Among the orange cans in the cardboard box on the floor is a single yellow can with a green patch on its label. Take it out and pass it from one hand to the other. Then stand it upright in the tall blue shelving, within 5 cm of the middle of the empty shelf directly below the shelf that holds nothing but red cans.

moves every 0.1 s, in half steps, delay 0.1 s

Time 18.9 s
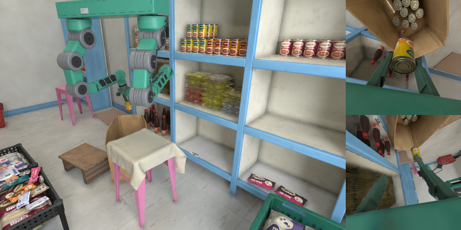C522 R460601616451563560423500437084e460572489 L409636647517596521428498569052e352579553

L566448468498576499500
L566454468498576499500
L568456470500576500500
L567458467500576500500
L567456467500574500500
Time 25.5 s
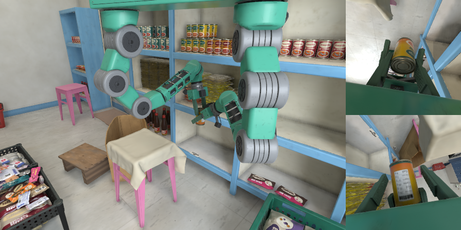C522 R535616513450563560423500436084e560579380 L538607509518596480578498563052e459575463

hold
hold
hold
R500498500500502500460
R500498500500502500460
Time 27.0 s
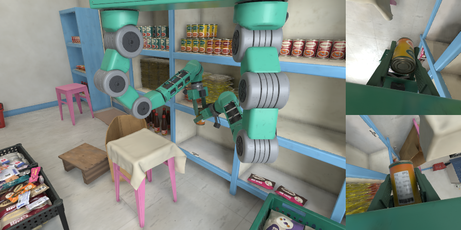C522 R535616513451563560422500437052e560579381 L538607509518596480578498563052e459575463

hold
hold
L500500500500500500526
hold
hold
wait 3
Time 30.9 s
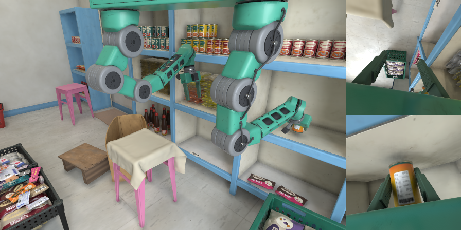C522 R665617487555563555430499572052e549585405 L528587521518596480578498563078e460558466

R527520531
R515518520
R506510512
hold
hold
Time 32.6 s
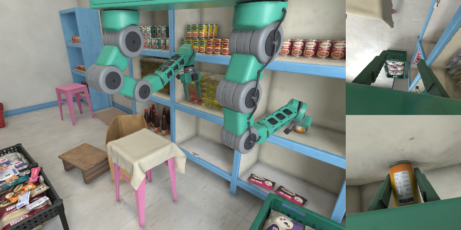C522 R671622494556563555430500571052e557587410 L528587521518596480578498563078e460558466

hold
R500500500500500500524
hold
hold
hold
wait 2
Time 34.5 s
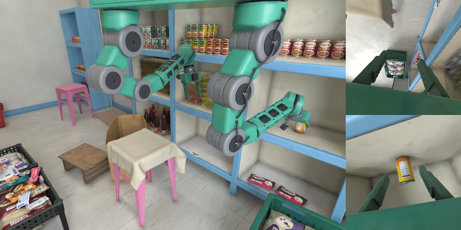C522 R656608480556563555430500571076e540582400 L528587521518596480578498563078e460558466

R443466445
R465478466
R483490486
hold
hold
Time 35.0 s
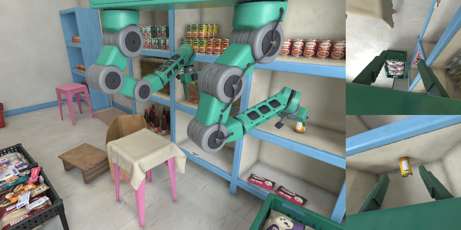C522 R644601468556563555430500571076e525575394 L528587521518596480578498563078e460558466

hold
hold
hold
hold
hold
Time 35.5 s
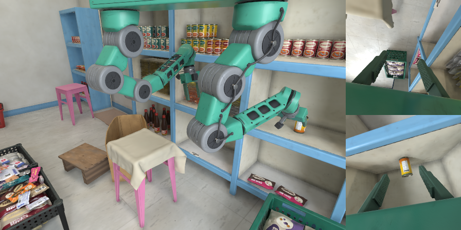C522 R644601468556563555430500571076e525575394 L528587521518596480578498563078e460558466

hold
hold
hold
hold
hold
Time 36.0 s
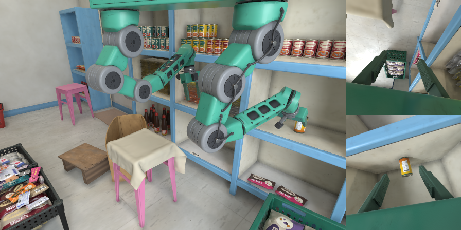C522 R644601468556563555430500571076e525575394 L528587521518596480578498563078e460558466

done
